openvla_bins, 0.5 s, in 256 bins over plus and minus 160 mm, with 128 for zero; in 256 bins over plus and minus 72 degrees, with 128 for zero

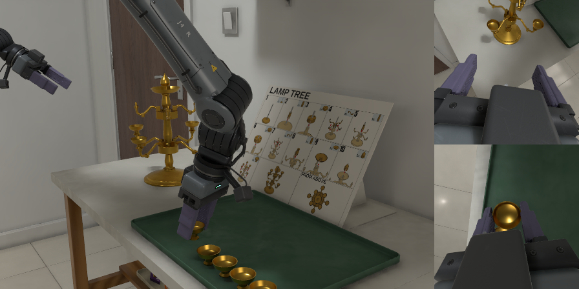R -46 159 960, -26 87 42, 56 -22 80, 44. L -450 -168 1406, 82 57 8, -8 25 -97, 94. Base. Camera 450, -2 -97 -25

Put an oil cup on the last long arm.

125 88 163 128 128 128 92 128 128 128 128 128 128 255 128 128 128
